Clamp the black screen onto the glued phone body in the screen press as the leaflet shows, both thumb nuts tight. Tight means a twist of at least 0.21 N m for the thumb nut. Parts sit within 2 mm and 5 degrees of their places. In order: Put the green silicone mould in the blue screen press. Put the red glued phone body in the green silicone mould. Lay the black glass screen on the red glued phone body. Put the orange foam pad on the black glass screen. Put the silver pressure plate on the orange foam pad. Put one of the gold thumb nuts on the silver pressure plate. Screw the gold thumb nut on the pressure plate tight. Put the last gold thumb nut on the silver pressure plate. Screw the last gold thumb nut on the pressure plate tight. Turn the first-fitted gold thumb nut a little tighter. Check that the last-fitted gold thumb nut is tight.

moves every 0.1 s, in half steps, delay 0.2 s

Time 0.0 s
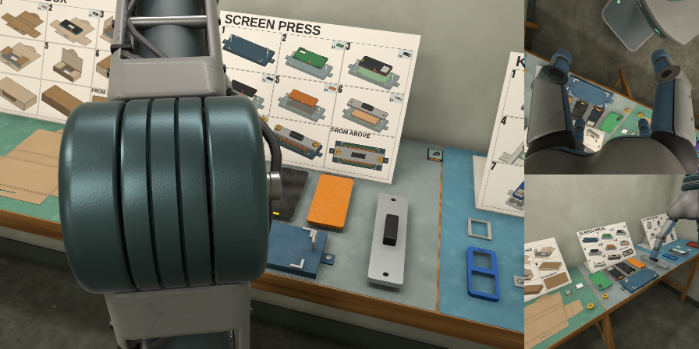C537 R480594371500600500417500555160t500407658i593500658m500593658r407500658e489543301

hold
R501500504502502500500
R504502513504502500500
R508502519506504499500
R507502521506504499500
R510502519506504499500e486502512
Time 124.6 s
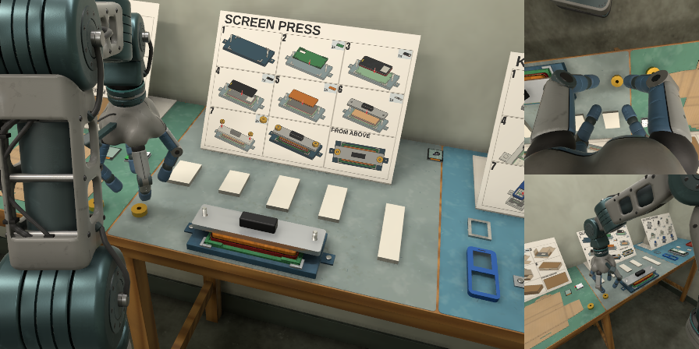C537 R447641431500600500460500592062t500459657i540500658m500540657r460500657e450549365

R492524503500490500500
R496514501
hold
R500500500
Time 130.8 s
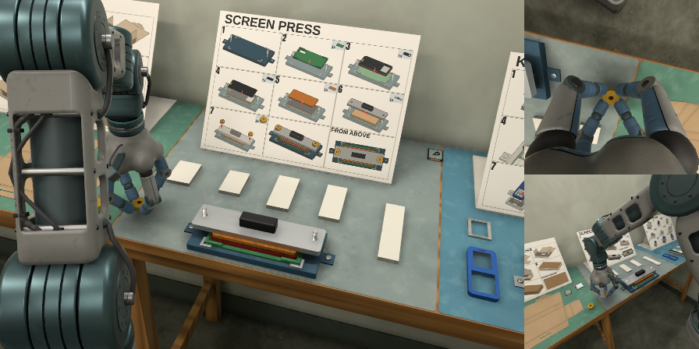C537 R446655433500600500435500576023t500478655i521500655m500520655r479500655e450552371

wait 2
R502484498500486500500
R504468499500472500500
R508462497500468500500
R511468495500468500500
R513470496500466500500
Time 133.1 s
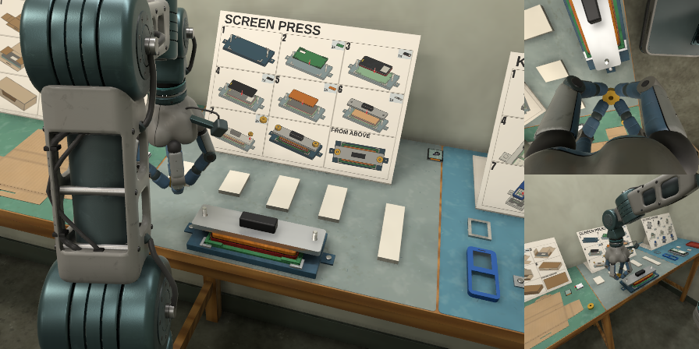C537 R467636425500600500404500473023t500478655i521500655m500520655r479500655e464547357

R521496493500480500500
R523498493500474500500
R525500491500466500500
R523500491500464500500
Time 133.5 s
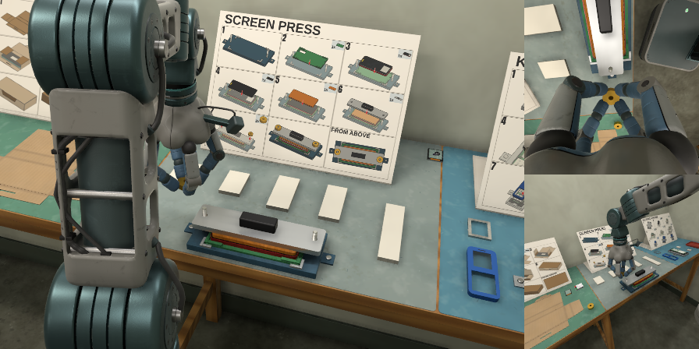C537 R471635423500600500410500457023t500478655i521500655m500520655r479500655e467547355

R519498492500466500500
R517500494500466500500
R517502496500466500500
R513504496500468500500
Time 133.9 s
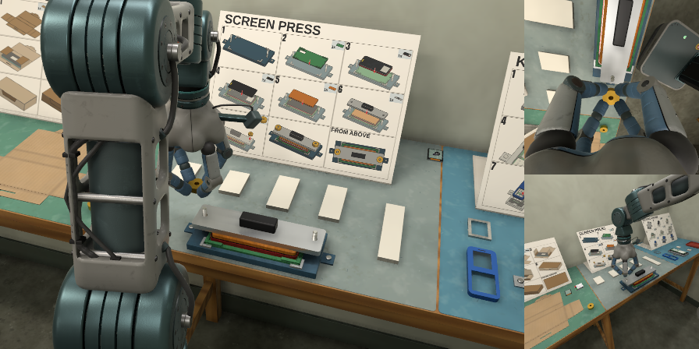C537 R475635421500600500424500434023t500478655i521500655m500520655r479500655e470546353

R510504497500472500500
R504502497500484500500
hold
hold
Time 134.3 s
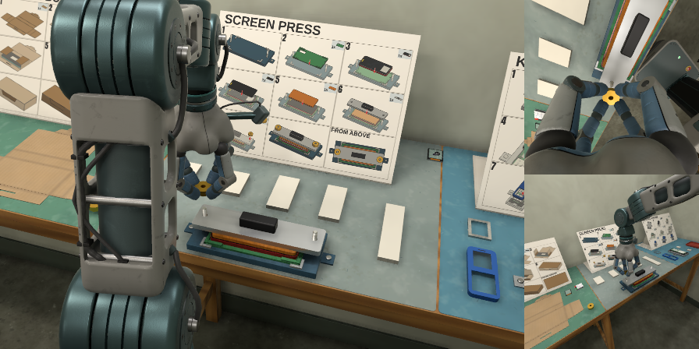C537 R478636421500600500439500421023t500478655i521500655m500520655r479500655e472547353

R500500500500500500500
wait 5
R500506500
R502514498
R502518498
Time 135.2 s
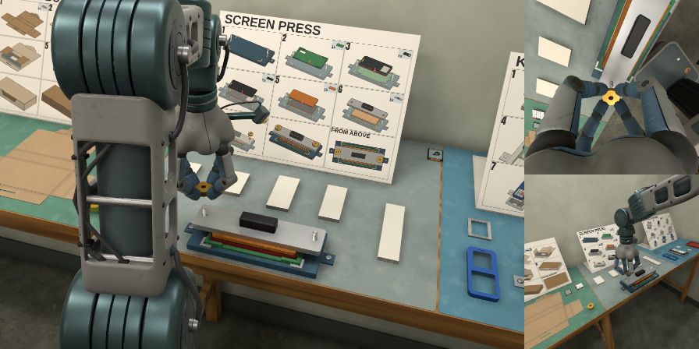C537 R478637421500600500439500421023t500478655i521500655m500520655r479500655e472547353

R502518500
R500516500
R498516500
hold
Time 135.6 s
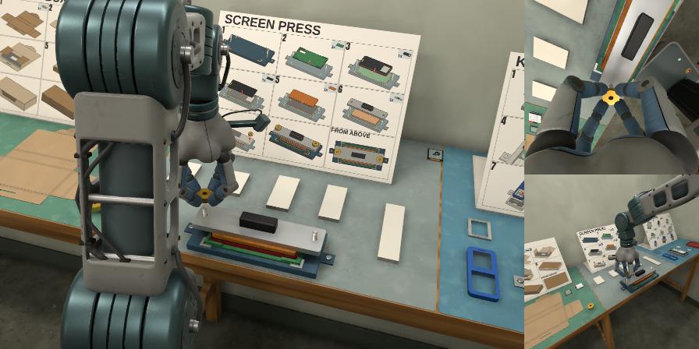C537 R478641420500600500439500421023t500478655i521500655m500520655r479500655e472547355

R500504500
hold
hold
hold
hold
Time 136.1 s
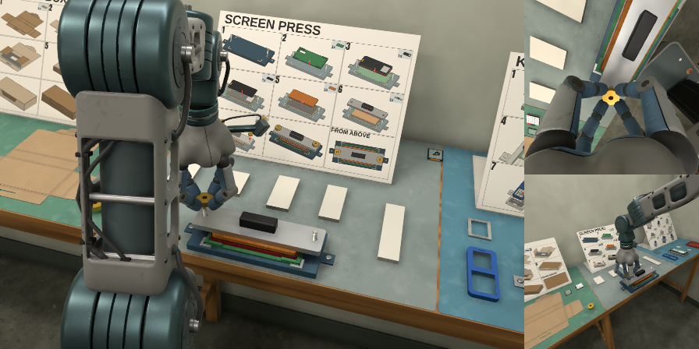C537 R478642420500600500439500421023t500478655i521500655m500520655r479500655e472547355

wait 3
R500502500
R500506500
R500508498
R500508498
R500506500
hold
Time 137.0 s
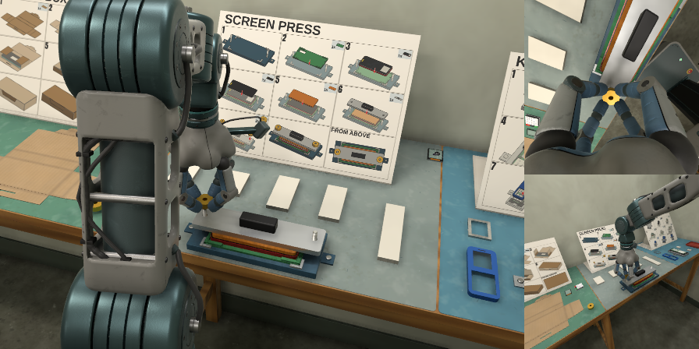C537 R478644420500600500439500421023t500478655i521500655m500520655r479500655e472548355

R500502500
R500504500
hold
hold
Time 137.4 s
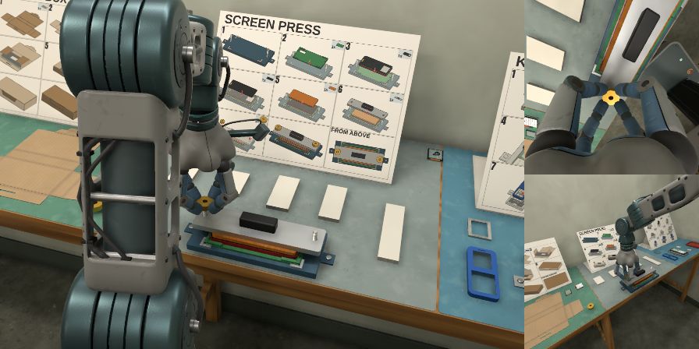C537 R478644420500600500439500421023t500478655i521500655m500519655r479500655e472548356

hold
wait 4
R500504500500526500500
R500504500500554500500
R500504500500566500500e485498504
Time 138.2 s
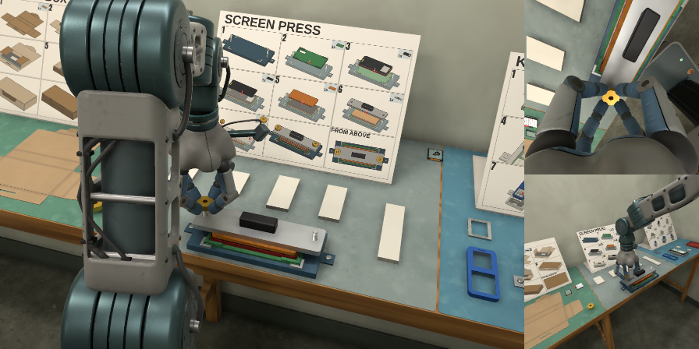C537 R478644420500600500433500425022t500478655i521500655m500519655r479500655e472548356

R500504500500568500500
R500504500500568500500
R500502500500568500500
R502500500498568500500
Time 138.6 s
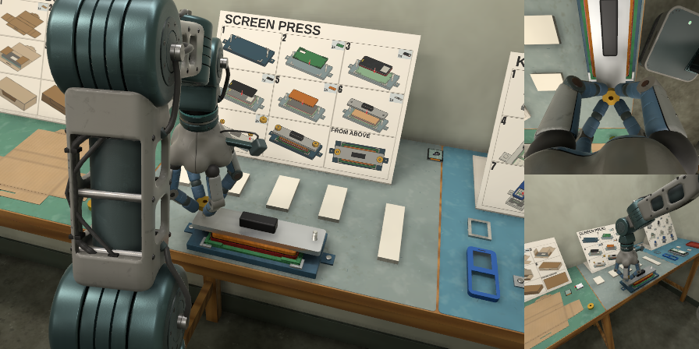C537 R477645420500600501406500466023t500478655i521500655m500519655r479500655e469547356

R502500500498568500500
R502500500500568500500
R502500498500566500500
R502500500500566500500
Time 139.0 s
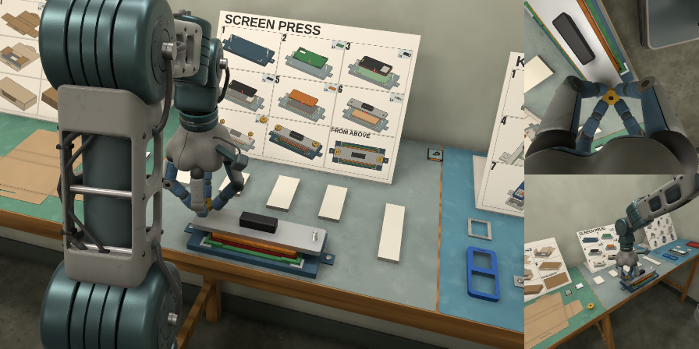C537 R477645421500600500401500516023t500478655i521500655m500520655r479500655e468547357

R502500500500566500500
R502500500500566498500
R500500498500566498500
R500498498500566500500
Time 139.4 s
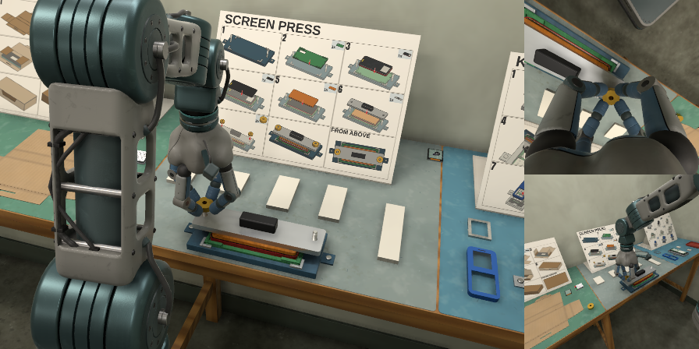C537 R477645421500600500421500561023t500478655i521500655m500520655r479500655e466547357

R500498498500562500500
R502500500498538500500
R502500498498514500500
hold
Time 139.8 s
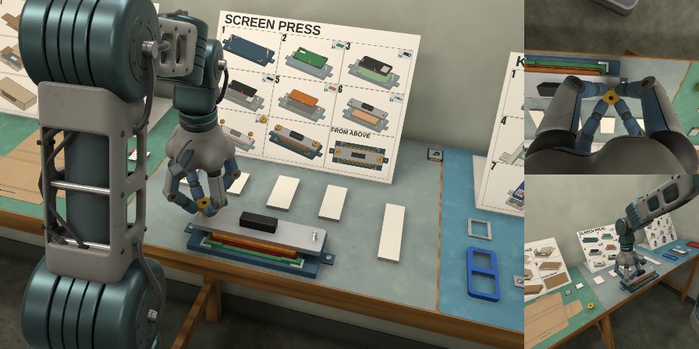C537 R477645421500600500452500588023t500478655i521500655m500520655r479500655e464547358

R500500498
hold
hold
hold
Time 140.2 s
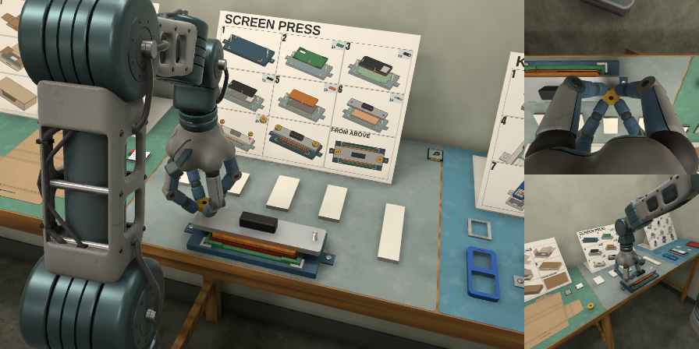C537 R477645421500600500453500588023t500478655i521500655m500520655r479500655e464547358

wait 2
R500500498500536500500
R500500498500574500500
R500500498500590500500
R502500498500592500500
R502500498500592500500
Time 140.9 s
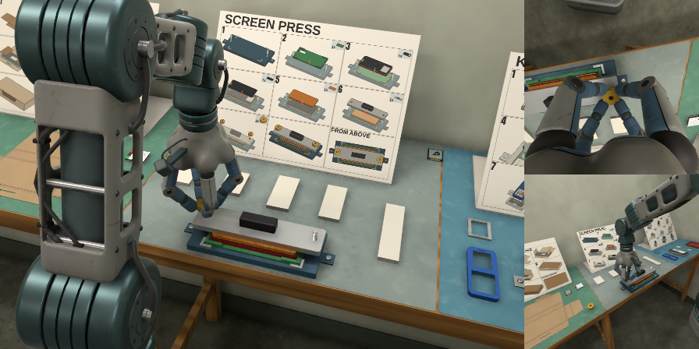C537 R477645421500600500486500599023t500478655i521500655m500520655r479500655e462547358

R500498498500592500500
R500498498500592500500
R500498498500592500500
R500500498500590500500
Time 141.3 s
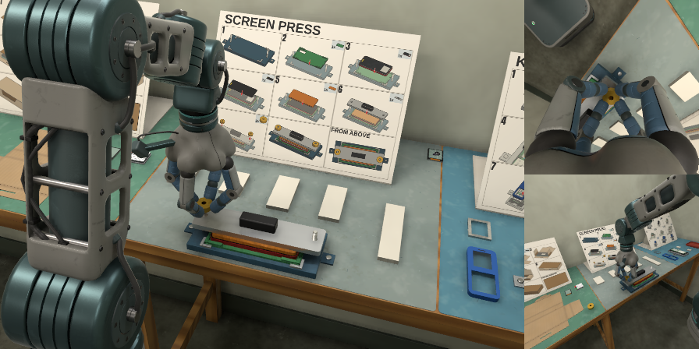C537 R478645421500600500552500585023t500478655i521500655m500520655r479500655e459547359

R500500498500590500500
R498498498500592500500
R498498500500592500500
R498500500500590500500
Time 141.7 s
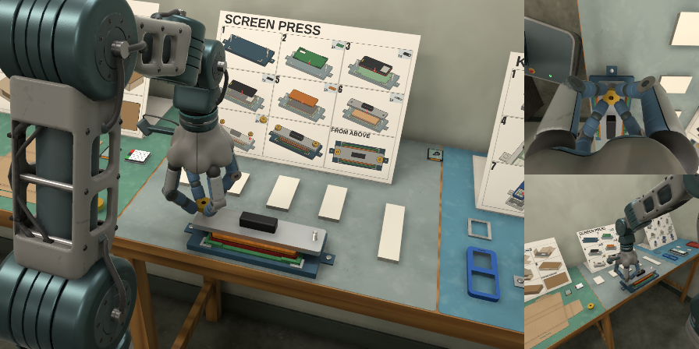C537 R478645421500600500594500533023t500478655i521500655m500519655r479500655e457547359

R498500500500590500500
R500500500500590500500
R500500500500592500500
R500498500500592500500
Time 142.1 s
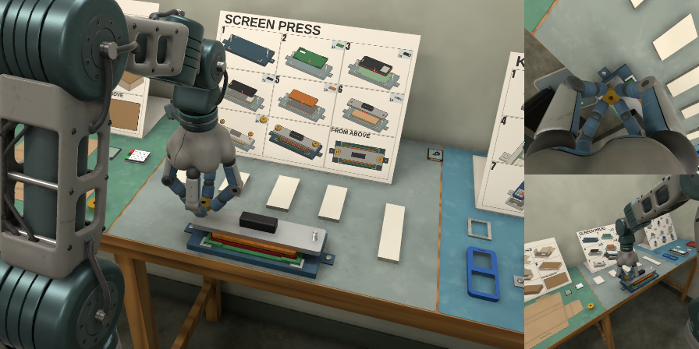C537 R478645421500600500594500466023t500478655i521500655m500519655r479500655e455548360

R500498500500590500500
R500498500500590500500
R500500500500584498500
R500500500500554498500
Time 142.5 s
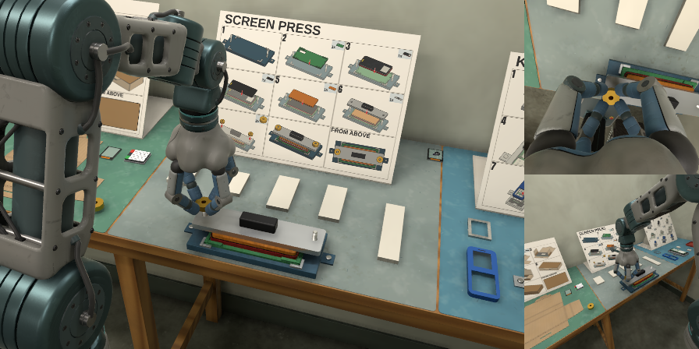C537 R478645420500600500552500414023t500478655i521500655m500519655r479500655e453548361

hold
hold
hold
hold
